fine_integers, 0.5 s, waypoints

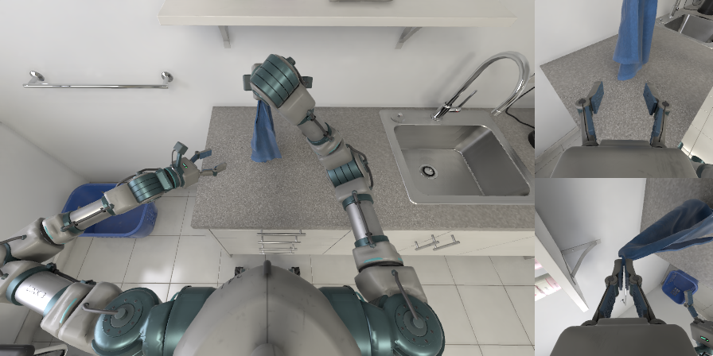R 575 26 1303, 79 16 -59, -59 -3 -81, 2. L 467 170 1099, 66 -66 -36, -71 -71 0, 65. Base. Head 0 60. Camera 69 4 1675, 50 0 -87, 0 -100 0
57543,2577,130324,-17108,15237,-7006,186,46688,17005,109884,21163,-8733,14459,6547,0,0,0,-13,10476

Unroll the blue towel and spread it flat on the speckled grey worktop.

57943,2777,130324,-15951,17005,-6156,0,46738,16931,109825,21243,-8778,14353,6548,5,-16,-2,-13,10459
